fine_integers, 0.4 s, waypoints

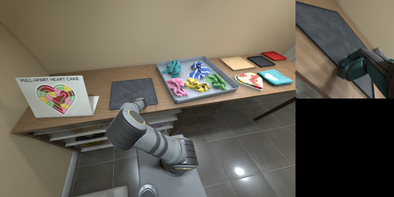R 462 140 15, 4 0 -100, 100 0 4, 13, tips 13 26 104, 18 52 105, 4 52 105. Base. Head -10 52. Camera 13 146 679, 61 -11 -79, -17 -98 0
46189,13989,1543,22062,21998,417,1344,1295,2612,10419,1752,5246,10501,360,5184,10489,0,0,0,-1755,9066

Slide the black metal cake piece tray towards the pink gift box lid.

46179,13987,1453,22050,22008,402,514,1295,3012,10419,1751,4843,10499,360,4784,10489,-8,16,-1,-1758,9057
